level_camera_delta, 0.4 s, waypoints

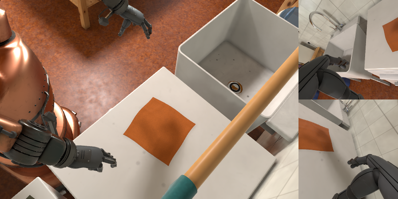R -92 684 188, 0 100 0, 100 0 2, 81, tips 13 -11 103, 20 89 104, 5 90 105, -9 34 56. L 3 691 649, 0 100 0, -100 0 -2, 81, tips 13 11 103, 20 -89 104, 5 -89 105, -9 -34 56. Camera 894, 7 87 49, 100 -8 0

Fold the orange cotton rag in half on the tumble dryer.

R500596500500500500500t500500500i500500500m500500500r500500500 L500596500t500500500i500500500m500500500r500500500
